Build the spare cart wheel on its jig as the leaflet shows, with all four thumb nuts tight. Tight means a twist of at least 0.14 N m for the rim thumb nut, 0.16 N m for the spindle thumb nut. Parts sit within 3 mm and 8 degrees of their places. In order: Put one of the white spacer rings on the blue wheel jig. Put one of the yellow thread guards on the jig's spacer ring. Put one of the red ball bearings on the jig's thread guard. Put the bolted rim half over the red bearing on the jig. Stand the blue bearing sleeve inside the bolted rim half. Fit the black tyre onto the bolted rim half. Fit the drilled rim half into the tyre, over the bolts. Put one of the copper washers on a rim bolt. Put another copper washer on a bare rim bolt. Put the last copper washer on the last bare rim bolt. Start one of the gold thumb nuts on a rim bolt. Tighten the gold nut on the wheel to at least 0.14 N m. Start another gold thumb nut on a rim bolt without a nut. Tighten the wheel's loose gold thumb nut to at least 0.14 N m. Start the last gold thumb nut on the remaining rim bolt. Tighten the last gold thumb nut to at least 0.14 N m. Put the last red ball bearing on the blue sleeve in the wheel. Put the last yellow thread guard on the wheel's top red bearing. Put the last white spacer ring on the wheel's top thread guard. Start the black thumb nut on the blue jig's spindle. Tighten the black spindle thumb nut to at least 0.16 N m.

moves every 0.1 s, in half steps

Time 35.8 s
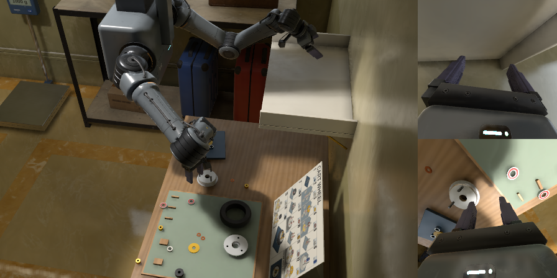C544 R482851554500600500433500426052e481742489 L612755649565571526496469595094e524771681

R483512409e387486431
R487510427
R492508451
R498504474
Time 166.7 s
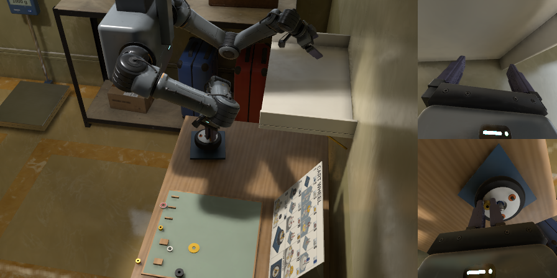C544 R500850614500600500425500566016e511754547 L612755649565571526496469595094e524771681

R500500500501592498500
R502500501500578500500
R502500501500546500500
hold
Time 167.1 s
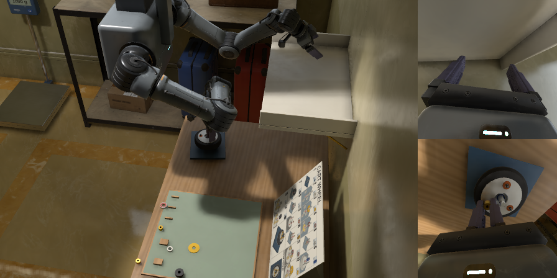C544 R500850614500600500462500593016e509758546 L612755649565571526496469595094e524771681

hold
R500500500500500500514
R500500500500500500509
hold
hold
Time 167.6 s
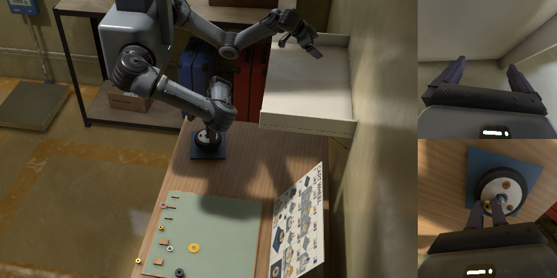C544 R500850614500600500462500593029e509758546 L612755649565571526496469595094e524771681

R500496500e506490501
R500480500e516470504
R500464500500494500500e521456507
R500472500500458500500e520456509
